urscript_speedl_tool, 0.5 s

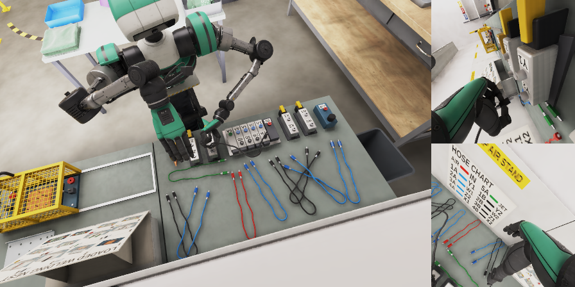R -153 551 298, 0 100 0, 41 0 -91, 96, tips 15 -12 123, 21 106 124, 4 106 125, -13 107 122, -28 104 102. L -105 882 424, 11 37 -92, 99 1 12, 3, tips 19 -33 107, 19 -57 107, 7 -45 63, -10 -43 56, -22 -42 51. Base. Camera 992, -8 89 45, 100 9 0

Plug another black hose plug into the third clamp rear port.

speedl(in_tool([0.000, 0.000, 0.000, 0.00, 0.00, 0.00]), a=5) # right
rq_move(0) # right
set_thumb([0.000, 0.000, 0.000]) # right
set_index([0.000, 0.000, 0.000]) # right
set_middle([0.000, 0.000, 0.000]) # right
set_ring([0.000, 0.000, 0.000]) # right
set_little([0.000, 0.000, 0.000]) # right
speedl(in_tool([0.008, 0.000, 0.003, -0.02, -0.06, 0.07]), a=5) # left
rq_move(255) # left
set_thumb([0.000, 0.000, 0.000]) # left
set_index([0.000, 0.000, 0.000]) # left
set_middle([0.000, 0.000, 0.000]) # left
set_ring([0.000, 0.000, 0.000]) # left
set_little([0.000, 0.000, 0.000]) # left
set_base([0.000, 0.000, 0.000])
